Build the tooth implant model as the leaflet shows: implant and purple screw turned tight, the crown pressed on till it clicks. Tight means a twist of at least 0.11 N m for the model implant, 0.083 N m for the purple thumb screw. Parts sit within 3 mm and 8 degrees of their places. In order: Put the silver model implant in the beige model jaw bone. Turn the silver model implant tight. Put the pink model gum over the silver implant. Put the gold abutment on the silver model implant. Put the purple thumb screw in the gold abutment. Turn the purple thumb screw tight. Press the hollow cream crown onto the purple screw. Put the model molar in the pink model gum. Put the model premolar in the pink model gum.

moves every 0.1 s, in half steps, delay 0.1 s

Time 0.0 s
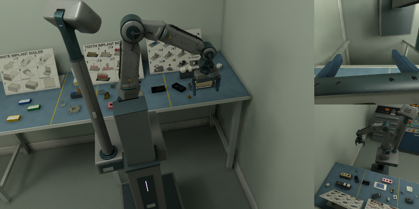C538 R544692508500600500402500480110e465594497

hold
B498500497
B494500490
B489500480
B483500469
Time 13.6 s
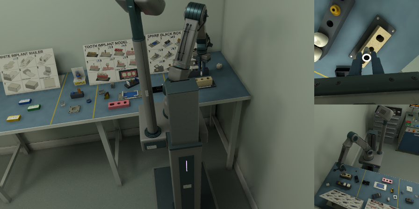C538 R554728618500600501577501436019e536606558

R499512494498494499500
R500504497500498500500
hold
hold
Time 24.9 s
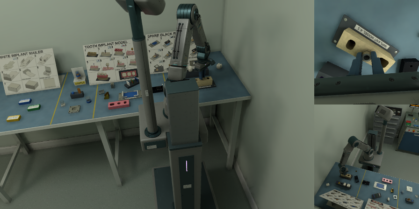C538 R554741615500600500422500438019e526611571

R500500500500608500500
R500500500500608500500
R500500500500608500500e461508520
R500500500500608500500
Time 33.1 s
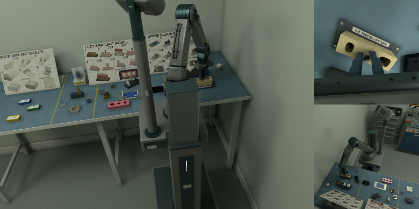C538 R554742615500600500414500449019e524611572

R499500502500608500500
R499500502500608500500
R499500502500610500500e461510520
R499500502500610500500
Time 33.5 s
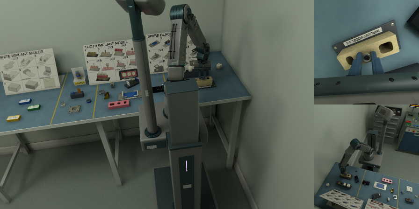C538 R554742615500600500404500528019e517612576

R499500502500608500500
R500500500502608501500
R500500500500608500500
R500500500500608500500e459518524
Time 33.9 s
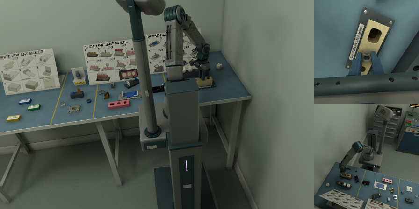C538 R554742615500600500456500590019e510615580

R500500500500610500500
R500500500500610500500
R500500500499608502500
R500500500499608502500
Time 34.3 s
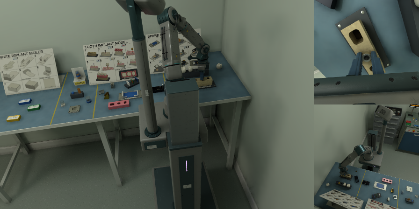C538 R554742615500600500537500593019e501619584

R500500500500608500500
R500500500500610500500
R500500500500610500500e460534522
R500500500497608500500
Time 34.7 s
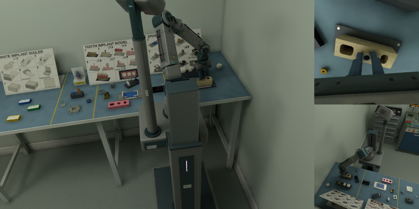C538 R555742615500600500593500536019e493624589

R500500500497608500500
R500500500500610500500
R500500500500610500500
R500500500499602502500
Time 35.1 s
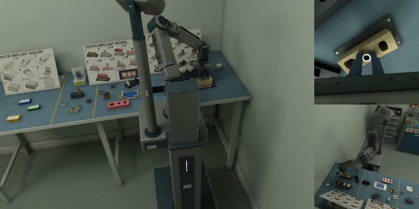C538 R555742615500600500590500456019e486631593

R500500500499562502500e481524511
R500500500500522500500
hold
R500500500500502500500
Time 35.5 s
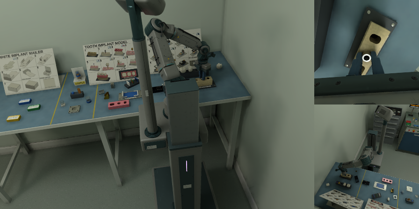C538 R555742615500600500559500419019e482636595

hold
R498500499500500500519
hold
R500500500
hold
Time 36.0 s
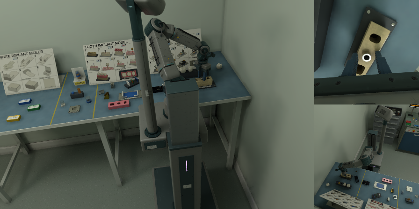C538 R555742615500600500559500419038e482636595

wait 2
R500498500
R500484500
R496468499500498500532
R480452497500486500500
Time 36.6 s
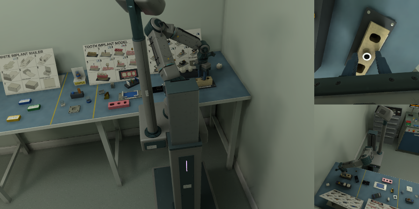C538 R555740615500600500559500419038e481636594

R460444496500470500500
R433456498500440500500
R414476496500412500500
R406492497500398500500
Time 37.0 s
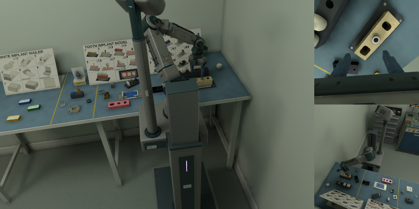C538 R544730615500600500583500444070e475626585

R404498496500394500500
R404500496500392500500e482460438
R404500496500392500500
R404500496500394500500
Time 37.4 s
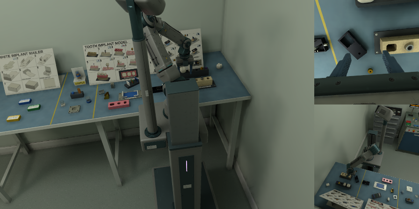C538 R522729614500600500598500521070e470616570

R406500497502394501500
R405500495499394502500
R405498492500392500500
R405498489502392501500
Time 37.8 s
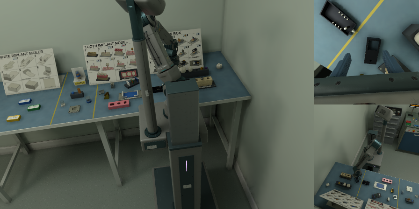C538 R501729613500600500552500586070e471609559

R407500483502394501500
R408500479500394500500
R407500476500394500500
R410498473500394500500
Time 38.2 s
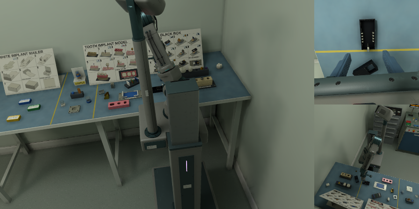C538 R480729609500600500472500596070e472605551

R411498468500394500500e497492478
R413500462499392502500e496494479
R414500458499392502500
R416498458500394500500
